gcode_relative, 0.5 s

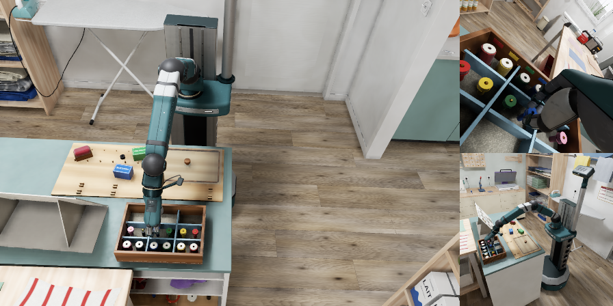R 787 -14 60, 0 0 -100, 100 -4 0, 11, tips 15 30 125, 21 55 125, 4 56 126. Base. Camera 1401 212 1133, -68 0 -73, -5 100 6

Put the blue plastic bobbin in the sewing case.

G91 G1 X0.1 Y0.2 Z-8.7 A0.0 B0.0 C0.0 S0.0
